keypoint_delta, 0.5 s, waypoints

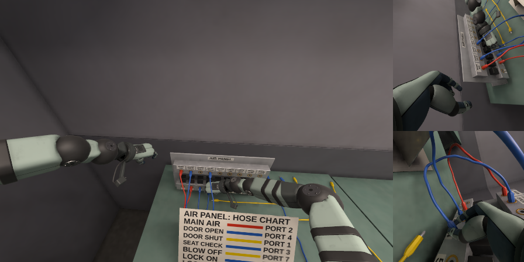R 69 706 404, -13 93 34, -99 -15 4, 3, tips 14 28 104, 13 49 105, 6 38 52, -8 36 47. L -199 410 376, -17 90 39, -82 9 -56, 17, tips 13 -19 105, 13 -60 105, 5 -37 62, -8 -34 55. Base. Camera 1596, 0 58 82, 100 0 0

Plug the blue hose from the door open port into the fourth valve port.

R498497494499494513508495513t500512496i502490496m500500500r500500500 L500499500497501498504500503t501501500i500500500m500500500r500500500
